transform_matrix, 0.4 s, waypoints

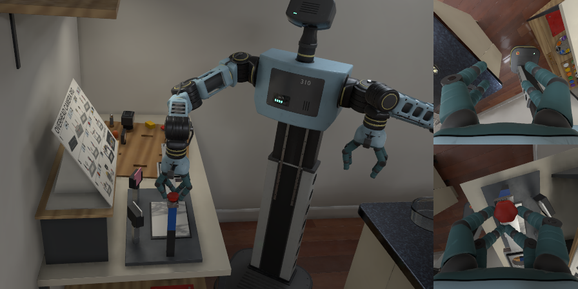R 600 -190 252, 0 0 -100, 39 -92 0, 31, tips 19 -23 130, 19 24 131, -19 4 131, -19 -7 131. L 361 301 400, 0 0 -100, 0 -100 0, 60, tips 19 38 131, 19 -38 131, -19 -37 131, -19 38 131. Base. Camera 1510 353 978, -81 -37 -46, -46 89 9
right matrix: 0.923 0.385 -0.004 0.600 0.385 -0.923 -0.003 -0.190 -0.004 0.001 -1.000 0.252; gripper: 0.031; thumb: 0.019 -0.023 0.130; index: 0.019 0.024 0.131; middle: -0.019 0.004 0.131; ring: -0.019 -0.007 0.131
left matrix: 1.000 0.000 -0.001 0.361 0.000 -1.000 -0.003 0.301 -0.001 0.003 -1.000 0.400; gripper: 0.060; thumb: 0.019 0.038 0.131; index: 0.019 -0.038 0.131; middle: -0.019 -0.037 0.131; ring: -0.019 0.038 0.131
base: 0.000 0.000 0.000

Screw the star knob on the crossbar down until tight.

right matrix: 0.999 0.042 -0.006 0.598 0.042 -0.999 -0.002 -0.183 -0.006 0.002 -1.000 0.252; gripper: 0.016; thumb: 0.019 -0.010 0.127; index: 0.019 0.001 0.122; middle: -0.019 -0.019 0.118; ring: -0.019 0.015 0.118
left matrix: 1.000 0.000 0.000 0.361 0.000 -1.000 -0.001 0.301 0.000 0.001 -1.000 0.400; thumb: 0.019 0.039 0.131; index: 0.019 -0.037 0.131; middle: -0.019 -0.038 0.131
